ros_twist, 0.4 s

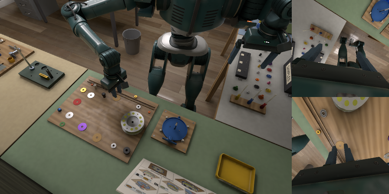R 376 -283 73, 0 0 -100, 90 -44 0, 23. L 279 222 276, 0 0 -100, 0 -100 0, 110. Base. Camera 802 -73 681, -58 -10 -81, -19 98 2

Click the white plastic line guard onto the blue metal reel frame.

right_twist: {linear: {x: -0.087, y: -0.242, z: 0.000}, angular: {x: 0.00, y: -0.01, z: 0.02}}
right_gripper: {position: 0.023}
left_twist: {linear: {x: 0.000, y: 0.000, z: 0.000}, angular: {x: 0.00, y: 0.00, z: 0.00}}
left_gripper: {position: 0.110}
cmd_vel: {linear: {x: 0.000, y: 0.000}, angular: {z: 0.000}}
